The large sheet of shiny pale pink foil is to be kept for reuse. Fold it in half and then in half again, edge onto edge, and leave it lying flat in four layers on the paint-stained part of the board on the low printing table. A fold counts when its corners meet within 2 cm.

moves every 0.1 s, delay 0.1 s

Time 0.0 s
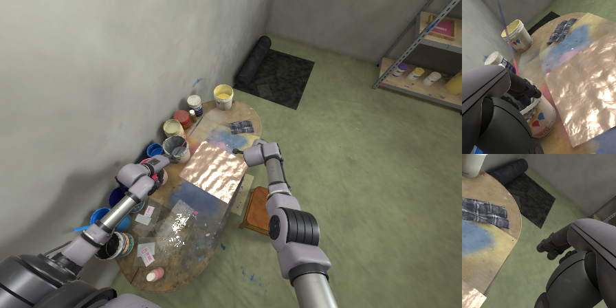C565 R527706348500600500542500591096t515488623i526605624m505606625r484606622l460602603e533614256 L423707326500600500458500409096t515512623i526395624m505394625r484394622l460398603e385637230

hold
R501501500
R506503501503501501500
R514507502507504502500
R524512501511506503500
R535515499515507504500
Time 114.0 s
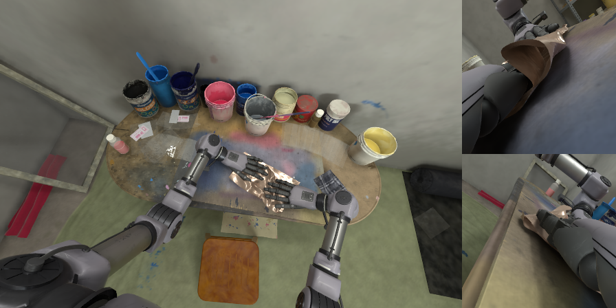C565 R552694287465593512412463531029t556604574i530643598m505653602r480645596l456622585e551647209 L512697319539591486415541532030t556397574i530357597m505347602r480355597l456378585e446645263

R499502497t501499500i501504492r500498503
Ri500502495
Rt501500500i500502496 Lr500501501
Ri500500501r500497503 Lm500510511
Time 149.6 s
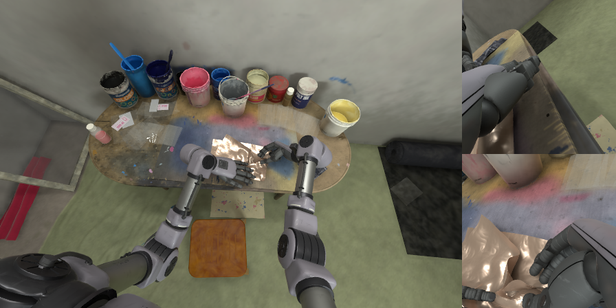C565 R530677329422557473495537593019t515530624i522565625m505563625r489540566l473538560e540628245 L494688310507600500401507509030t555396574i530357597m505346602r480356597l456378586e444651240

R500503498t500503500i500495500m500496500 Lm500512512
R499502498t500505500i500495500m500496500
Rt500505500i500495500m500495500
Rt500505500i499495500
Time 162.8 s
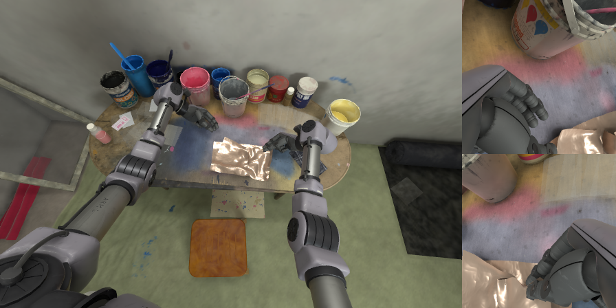C565 R534671338418552475508553585000t514541626i521550625m505550626r488543556l472540551e544617254 L478669361565538434467436431028t515475624i522432626m505432625r489460566l473463559e429625295

L508509498497500502500t500499500i500501500m500502500r500500499
L509509497497500502500t500499500i500502500m500502500
L509508497497500502500i500498500r500500501
L509507496497500501500t500501500i500499500r500500501
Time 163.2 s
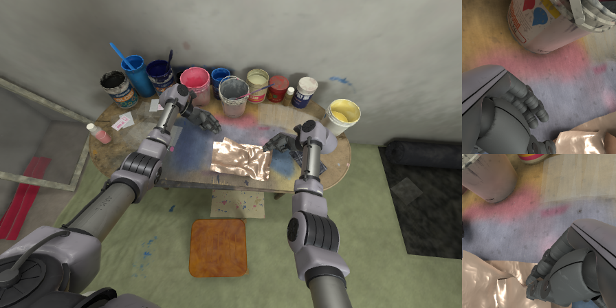C565 R534671338418552475508553585000t514541626i521550625m505550626r488543556l472540551e544617254 L482672360564537432469432434023t515472624i522435626m505434625r489460565l473463559e434624296

L509507495497500501500
L508505494
L508504493
L508504492
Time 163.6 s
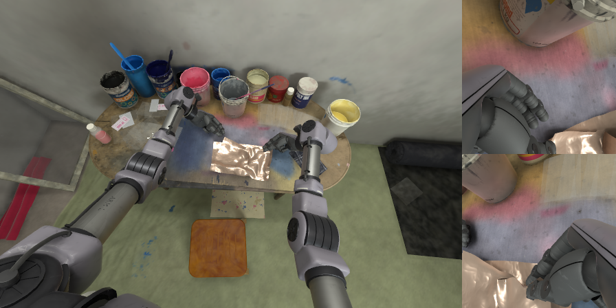C565 R534671338418552475508553585000t514541626i521550625m505550626r488543556l472540551e544617254 L486675358563535431470429436024t515473624i522434626m505434625r489460566l473463559e437624296

L509505490
L509505488
L509505486m500498501
L509505486m500497501
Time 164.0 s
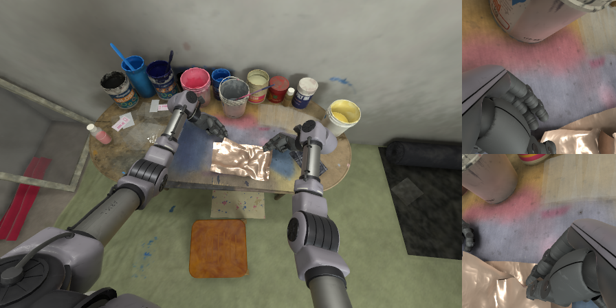C565 R534671338418552475508553585000t514541626i521550625m505550626r488543556l472540551e544617253 L489675356563537432470430435023t515473624i522434626m505436625r489460566l473463559e437628292

L509505486
L506505489m500496500
hold
hold
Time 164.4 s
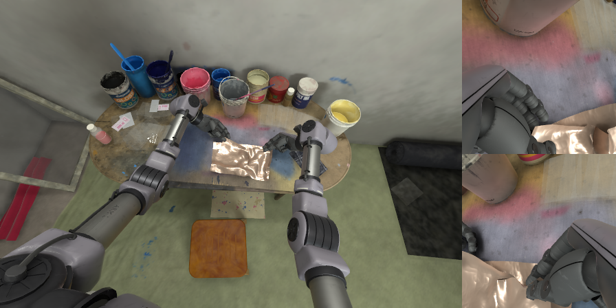C565 R534671338418552475508553585000t514541626i521550625m505550626r488543556l472540551e544617253 L491675353563537432470431434023t515473624i522434626m505436625r489460566l473463559e437631289

Lm500495501
Lm500494501
L502505495499501499500
L502505495504502498500m500494501
L502505496509502496500m500493501
L502504496511503496500
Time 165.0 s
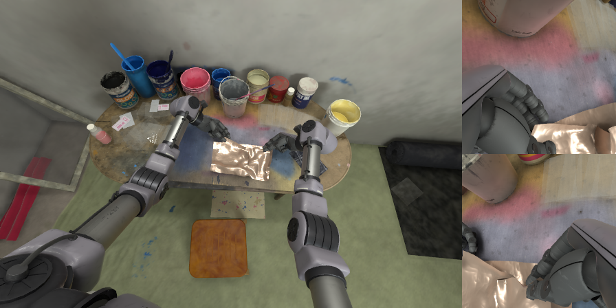C565 R534671338418552475508553585000t514541626i521550625m505550626r488543556l472540551e544617254 L491676353563540434469435431023t515473624i522434626m505436624r489460566l473463559e437632287

L502503496512503497500
L501503496512503497500m500491503
L501503496511502497500m500491503
L500503497m500491503
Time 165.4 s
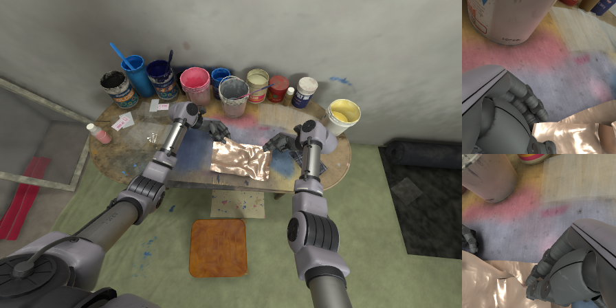C565 R534671338418552475508553585000t514541626i521550625m505550626r488543556l472540551e544617254 L492676352562549439463450422024t515473624i522434626m505435625r489460566l473463559e434636282

hold
L500502499500501500500
hold
hold
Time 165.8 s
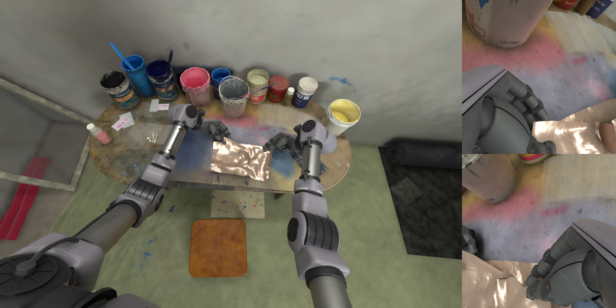C565 R534671338418552475508553585000t514541626i521550625m505550626r488543556l472540551e544617254 L491677352562551441462454420025t515473624i522434626m505433626r489460566l473463559e433637280

Lt500499501i500503500m500500501
L500503499t500496501i499506500m500505500
L500502498t500496500m500506499
Lt500494500i499506500m500507499
L499500497t500494500i499506500m500506500
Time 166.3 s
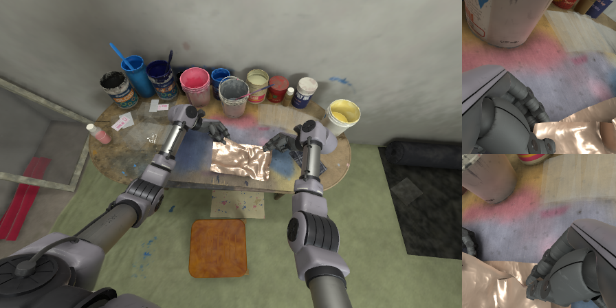C565 R534671338418552475508553585000t514541626i521550625m505550626r488543556l472540551e544617254 L491677351562551441462453420016t515470625i522439626m505438625r489460566l473463559e433637280

L499499498t500495500i499506500m500505500
Lt500495500i499507500m500505500
Lt500494500i499507500m500506500
Li499507499m500505500
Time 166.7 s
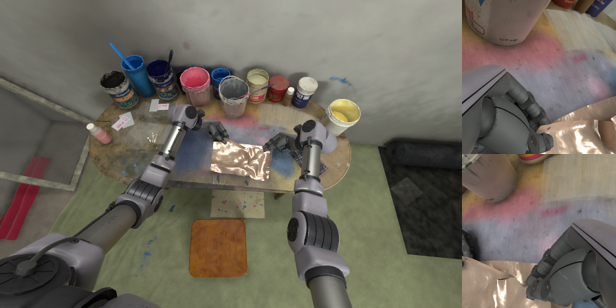C565 R534671338418552475508553585000t514541626i521550625m505550626r488543556l472540551e544617254 L491677351562551441462453420003t515463625i521446626m505444625r489460566l473463559e432638280

Lt500494500i499506498m500506500
Lt500492499m500506499
Lm500505500
Lt501492498m500503499
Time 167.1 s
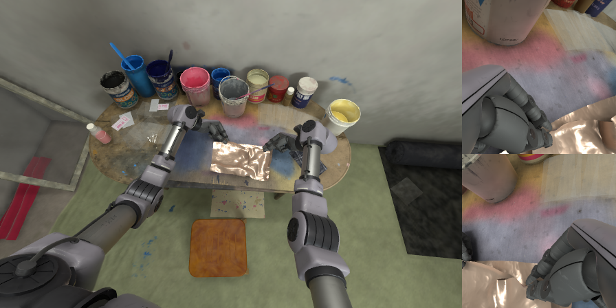C565 R534671338418552475508553585000t514541626i521550625m505550626r488543556l472540551e544617254 L491677351562551440462453420000t514461626i521448626m505450626r489460566l473463559e432638280

Lt502484495i499509497m500506497r500500498l500499498
Lt503476491i499514495m500510494r500500497l500500497
Lt503475490i499515494m500511494
Lt503475490r500500497l500500498
Lr500500497l500500498
Ll500500498
